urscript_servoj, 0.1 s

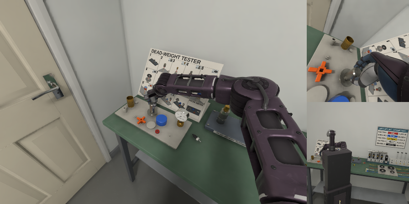R joints 98 28 -109 80 73 -47 45, 631 -68 78, 0 0 -100, 95 31 0, 23, tips 13 22 104, 20 57 105, 5 58 105, -8 35 48, -18 35 43. Torso joints 655. Base. Head -7 40. Camera 137 -13 506, 76 -10 -64, -12 -99 0
servoj([1.7039, 0.4902, -1.9013, 1.3949, 1.2820, -0.8169, 0.7804])
rq_move(183)
set_thumb([0.013, 0.022, 0.104])
set_index([0.020, 0.057, 0.105])
set_middle([0.005, 0.058, 0.105])
set_ring([-0.008, 0.035, 0.048])
set_little([-0.018, 0.035, 0.043])
set_torso([0.655])
set_base([0.000, 0.000, 0.0000])
set_head([-0.1248, 0.6897])

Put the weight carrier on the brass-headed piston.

servoj([1.7760, 0.5607, -1.8697, 1.4595, 1.3420, -0.8825, 0.7334])
rq_move(231)
set_thumb([0.015, 0.041, 0.098])
set_index([0.018, 0.046, 0.102])
set_middle([0.005, 0.048, 0.102])
set_little([-0.018, 0.034, 0.043])
